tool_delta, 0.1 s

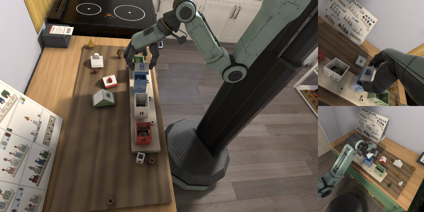R 4 499 595, -1 100 -1, -99 -1 -11, 53, tips 20 19 149, 31 92 150, 8 92 150, -13 52 68. Base. Camera 695, 12 78 61, 99 -15 0

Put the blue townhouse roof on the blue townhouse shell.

R492500519500499499485t501511499i499495499m500494499r500499500
